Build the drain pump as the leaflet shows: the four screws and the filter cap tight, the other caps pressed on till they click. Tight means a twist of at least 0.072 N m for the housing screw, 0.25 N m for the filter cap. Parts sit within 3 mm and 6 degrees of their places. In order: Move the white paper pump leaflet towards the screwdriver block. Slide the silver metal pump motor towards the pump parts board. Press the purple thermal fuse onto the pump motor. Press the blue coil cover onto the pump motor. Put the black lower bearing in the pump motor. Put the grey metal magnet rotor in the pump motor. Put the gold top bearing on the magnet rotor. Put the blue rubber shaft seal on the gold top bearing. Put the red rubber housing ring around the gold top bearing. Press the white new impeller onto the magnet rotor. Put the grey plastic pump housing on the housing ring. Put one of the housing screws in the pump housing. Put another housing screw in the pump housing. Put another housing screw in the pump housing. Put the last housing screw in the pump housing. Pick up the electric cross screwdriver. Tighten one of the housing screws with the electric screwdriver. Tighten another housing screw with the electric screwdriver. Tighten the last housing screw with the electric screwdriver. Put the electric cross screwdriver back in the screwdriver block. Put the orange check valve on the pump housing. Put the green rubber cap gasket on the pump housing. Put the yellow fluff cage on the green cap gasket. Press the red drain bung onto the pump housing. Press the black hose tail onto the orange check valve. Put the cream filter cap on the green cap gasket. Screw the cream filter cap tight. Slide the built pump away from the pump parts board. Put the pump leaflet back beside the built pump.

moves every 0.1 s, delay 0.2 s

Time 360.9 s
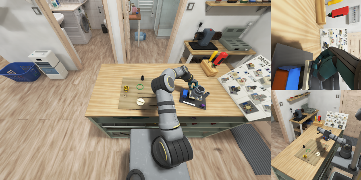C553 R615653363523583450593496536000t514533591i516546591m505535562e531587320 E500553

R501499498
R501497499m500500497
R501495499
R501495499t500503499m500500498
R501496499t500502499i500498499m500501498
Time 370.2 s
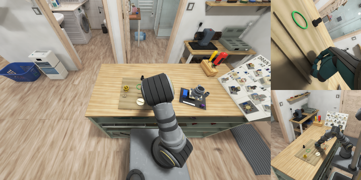C553 R543667364523597498503501600000t514531590i516547591m505537554e515560293 E500553

Ri499503500m500499506
hold
Rm500500503
hold
hold
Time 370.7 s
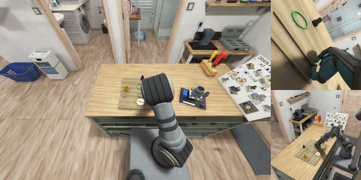C553 R543667364523597498503501600007t514526590i515554592m505536561e515560293 E500553

R502492500
R502485500500500501500
R503486500500500508500
R504491500500499515500
R506494501501499518500
R505493501502499518500e559491496
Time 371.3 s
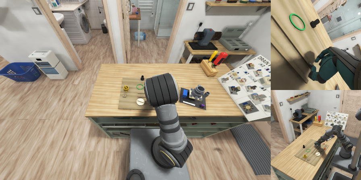C553 R543664364522597498503501600007t514525590i515554592m505537562e519557291 E500553

R504493501502499518500e555496494
R504494501501499519500e553500494
R505494502502499520500e551504493
R506495501502499521500e544507494
R505495500501499523500
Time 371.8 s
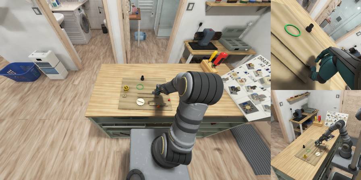C553 R544662364497600499501501600007t514525590i515554592m505537562e544554289 E500553

R505496499501499523500
R505497499500499523500
R505498499501498522500
R506497500501498522500
R506497499501499522500
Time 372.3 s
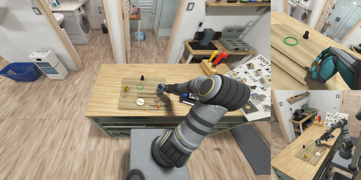C553 R545660364465594501500499600007t514525590i515554592m505537562e559557288 E500553

R505497499501499522500
R505498500501499522500
R505498500501499521500
R504498500501499518500
R502498500501499513500
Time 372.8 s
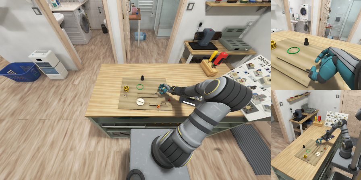C553 R546658364436577501499497600007t514525590i515554592m505537562e568563291 E500553

hold
R500500501500500503500
hold
hold
hold
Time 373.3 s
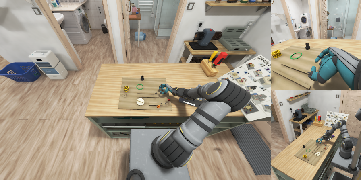C553 R547657364421561501498496600007t514525590i515554592m505537562e573568293 E500553

Rt500499501i499500501
Rt500496505i498505506
Rt500486512i497517512
Rt500477513i497528511
Rt499471508i500525506
Ri501517500
Rt499489499
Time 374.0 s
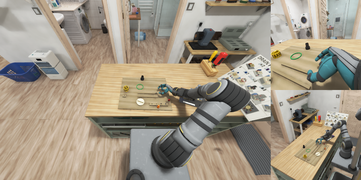C553 R547657364421561501498496600030t514512602i512572604m505537562e573568293 E500553

Rt499495498
hold
Rt500499500
R499504500500499500500t500507502i500494501
R496511501500496500500t500513502i500489501
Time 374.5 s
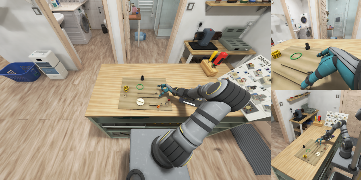C553 R547657364421561501498496600060t513489603i513587604m505537562e573568293 E500553

R494516502500495500500t500512501i500488500
R494516502500495500500t500510500
R496514501500496500500i500492499
R499512500500498500500t500504498i500489500
R500509500t500508499i500487500
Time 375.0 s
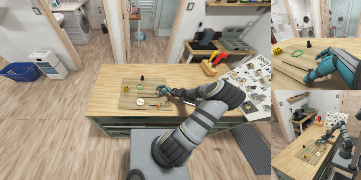C553 R545662364421561497493496600039t513504606i513574605m505537562e575571296 E500553

R501505500t500510500i500488500
Rt499511500i500489500
Rt499510500i500495500
Rt500510500i500496500
Rt500502500i500495499
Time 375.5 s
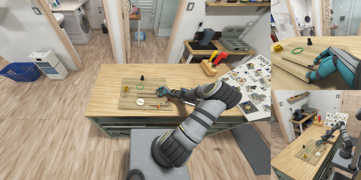C553 R545665364421561495491496600020t513515605i513557605m505537562e576574298 E500553

Rt501510497i502486496m500500498
Rt500503500i500501500m500500501
R499500500t500507499i500496499m499500500
R498500500t501513496i502490496m500500498
Rt500499501i500503501m500500501
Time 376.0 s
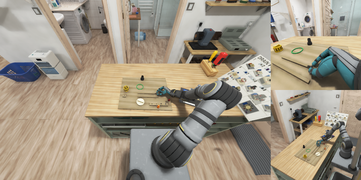C553 R545665364421561496491496600003t513526603i514546603m505537561e576574298 E500553

Ri498509503m500500501
hold
Ri499504501
hold
hold
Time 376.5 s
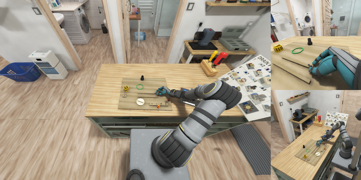C553 R544665364421561496491496600004t513527604i513551605m505537562e576574298 E500553

R499494500500501500500
R499489499500502500500i500501500
R499489498501507500500
R499493498502512499500e502490487
R499497498502515499500
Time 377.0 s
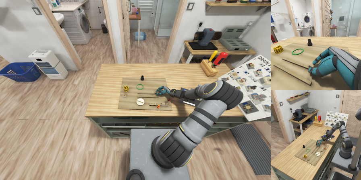C553 R544663364421561497493496600007t513526605i513552606m505537562e575573297 E500553

R498499497502517499500
R498500497502518499500
R498500497502518498500
R498500497502518498500
R498500497502518498500
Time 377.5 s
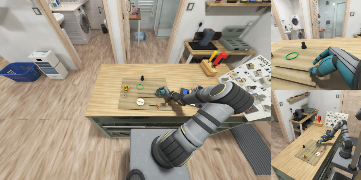C553 R543662364423562516515493599007t513525605i513553606m505537562e576569291 E500553

R498500497502517499500
R499500498502516499500
R499500498502514499500
R499501498501512499500
R499504499501507499500
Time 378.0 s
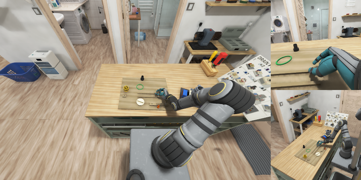C553 R543662363432562539542489590007t513525605i513553606m505537562e573566290 E500553

R499507500
hold
hold
hold
hold
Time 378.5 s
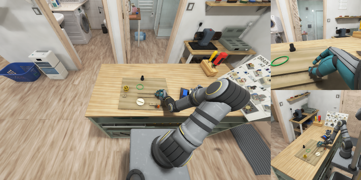C553 R542664363436563545549488586007t513525605i513553606m505537562e572566293 E500553

R502502500
R503503500
R502505500
R501504501
R500503501
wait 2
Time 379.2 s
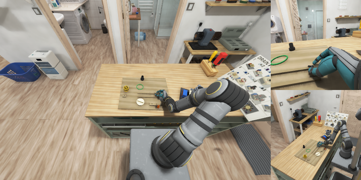C553 R543665363436563545549488586007t513525605i513553606m505537562e573568294 E500553

hold
Rt500506500i501494500
hold
Rt500506500i501494500
Ri500496500
Rt500504498i500495498m500500499
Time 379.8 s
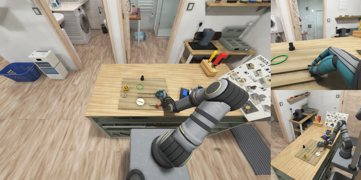C553 R543666363436563545549488586001t513529605i514549606m505537562e573568294 E500553

Rm500500498
Rt500507498i501493498m500500497
Rt500507499i501494499
hold
hold
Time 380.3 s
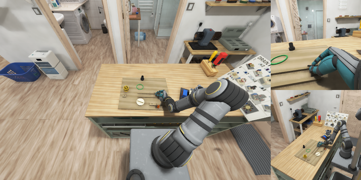C553 R543666363436563545549488586000t513530605i513547606m505537560e573568294 E500553

hold
hold
R500499500
R500498500
R500497500
R500496500
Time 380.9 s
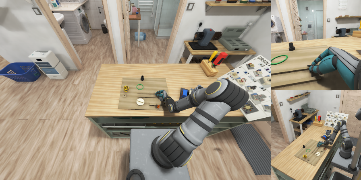C553 R543666363436563545549488586000t513531605i513548606m505537559e573568294 E500553

hold
hold
Ri501495499m500500499
hold
Rt500504499
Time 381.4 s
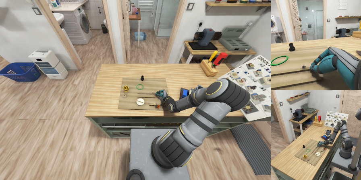C553 R543665363436563545549488586000t513534604i514544605m505537559e573567293 E500553

Ri500496499
hold
R500499500
R497493502t501505499i501496499
R494487503499501499500
R493486504494505497500
R494490503488508495500
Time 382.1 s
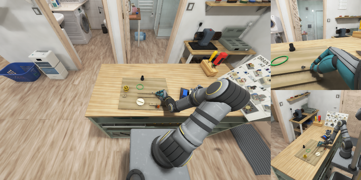C553 R543664363436563545549488586000t512534605i514543605m505537558e572566293 E500553

R496494502485510493500
R497497502484510493500
R498498501485510493500m500500501
R498497502485510493500
R498497502486510493500
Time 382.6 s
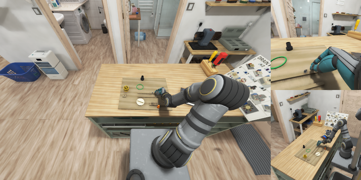C553 R541660364446574541558497582000t513534605i514543606m505537558e560557289 E500553

R498498502486510494500
R498499502485510494500
R498498502486510494500
R497497503487509494500
R497497503489508495500
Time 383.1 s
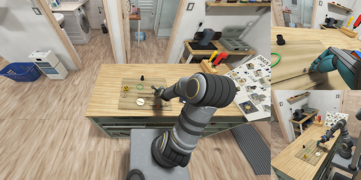C553 R541660364460587530570508571000t513534605i514543606m505537559e545553287 E500553

R497498504490508495500
R497499503488509494500
R497500502486509494500
R497500501485509494500
R497500501485510494500
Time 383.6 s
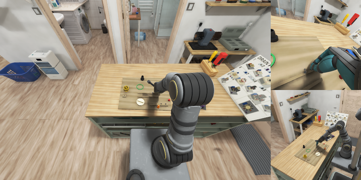C553 R540659365470593520578512561000t513534605i514543606m505537559e534553288 E500553

R497500501485510494500
R497500502485510494500e494511517
R497500502485510494500
R497499503485510494500
R497499503485510494500
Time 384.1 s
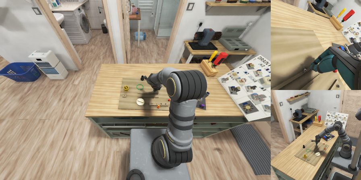C553 R539659365482598500589516543000t513534605i514543606m505537559e534556294 E500553

R497499503485510494500
R497500503486509494500
R497500503486509493500
R498500503486509493500
R498500503485510493500
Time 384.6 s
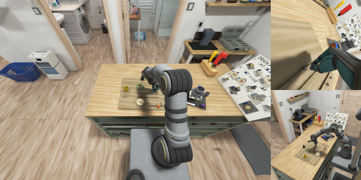C553 R537658365490597480595515525000t513534605i514543606m505537559e531563303 E500553

R498500503485510494500
R498500503486510494500
R498501503486510494500
R498501502486509494500
R498501502488508494500
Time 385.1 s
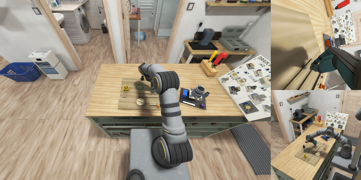C553 R536658366495592462599510510000t513534605i514543606m505537559e529575313 E500553

R499501501490506495500
R500501501494504497500
hold
hold
hold
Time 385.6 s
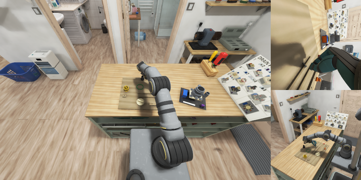C553 R535658366497584445600501496000t513534605i514543606m505537559e526589320 E500553

hold
Rt500503499i500498499
Rt500493501i499511502
Rt500481503i498525503m500500502
Rt499466500i498542499m500500503
Rt500464498i499534498
Rt500473496
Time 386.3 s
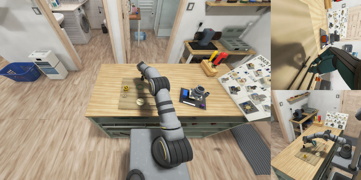C553 R535658366496583445600501495005t512527606i514552607m505537560e526590321 E500553

Ri501511497m500500501
hold
hold
R500502499t501505501i500496501
R500504499t501509500i500490497
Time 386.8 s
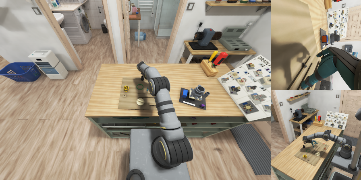C553 R535658366496583445600501495060t512490603i513588604m505536562e526590321 E500553

R501506499t500512495i499485490
R501507500t500513488i500487486
R501507500t500511487i500490490
R501507500t501510491i501490496
R501507499t501510496i501490499
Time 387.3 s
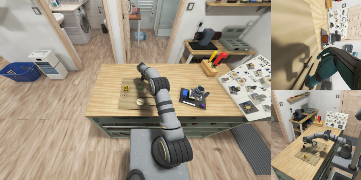C553 R535660366496583445600501495034t513506597i513570593m505537563e526590321 E500553

R501507499t501510499i502488500
Rt501511500i501490500
Ri500495500
Ri500497500
Ri500499500
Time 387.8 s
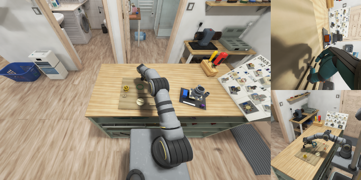C553 R535663366497583445600501495011t514521591i515554592m505536562e526592321 E500553

Rt499498499i501494498m500500499
Rt499498500i500499500m501500500
Rt500501500i500499500m500501500
Rt501507498i501495498m500500499
Rt501502500i500501500m499500500
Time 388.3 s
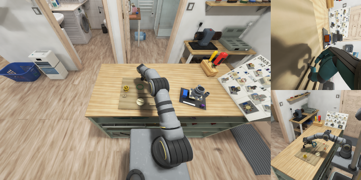C553 R535663366496583445600501495008t514523591i515551591m506536562e526592321 E500553

R501501500t500501499i500500499
R501505499t500500501i499503502m500500501
R500510499i500502501
R500511498
R500509497i500501500
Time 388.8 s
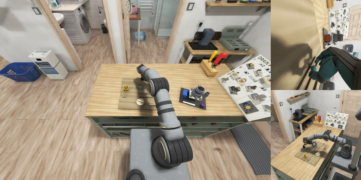C553 R535664366496583445600501495004t515527590i515551591m505537562e526592321 E500553

R501506497
R501504497
R501503498
hold
hold
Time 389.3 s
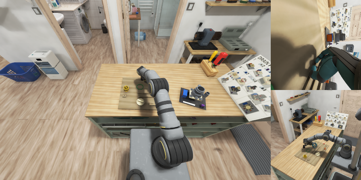C553 R535668365497583445600501495005t515527591i515552592m505537562e526593322 E500553

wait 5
Rt500505500i500495500
hold
Ri500495500
Rt500503500i501495500
Rt500503500i501495500
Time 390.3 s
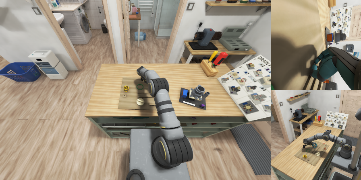C553 R535668365496583445600501495000t515530591i515549592m505537562e526593322 E500553

Rt500503500
Rt500500499i500499499
Rt500502497i500497497m500500498
R500500499m500500497
R501497499t500503499i500497499
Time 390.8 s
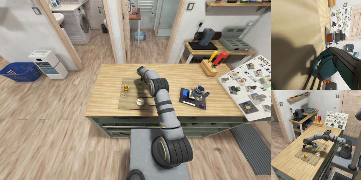C553 R535668365496583445600501495000t515532591i516545592m505537562e526593322 E500553

R501495500t500502500i500498500m500500497
R501493500
R501494500m500500498
R501496500
hold
